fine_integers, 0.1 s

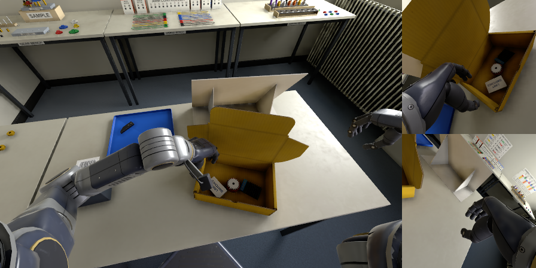R 411 -478 1050, 8 4 -100, 90 42 9, 32, tips 15 23 124, 21 70 125, 4 70 125, -12 71 122, -27 73 109. L 359 -9 977, 0 0 -100, -72 70 0, 61, tips 15 -8 124, 24 -84 126, 6 -85 125, -10 -40 66, -21 -39 59. Base. Head 0 52. Camera 109 -3 1460, 62 0 -79, 0 -100 0
41057,-47801,105036,16581,26090,1169,3182,1510,2337,12425,2135,7003,12522,387,7036,12548,-1244,7063,12172,-2707,7263,10898,35867,-923,97704,-12227,28930,22,6107,1534,-843,12433,2391,-8433,12556,646,-8466,12526,-979,-4023,6556,-2124,-3900,5927,0,0,0,16,9010

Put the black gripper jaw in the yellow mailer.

41006,-47717,105105,16578,26081,1155,3126,1498,2348,12425,2138,7007,12521,390,7010,12554,-1242,6981,12169,-2715,7189,10899,37275,4933,98195,-15510,27332,35,6091,1541,-878,12434,2391,-8395,12557,641,-8419,12532,-984,-4013,6558,-2099,-3909,5892,-2,-4,1,41,8984
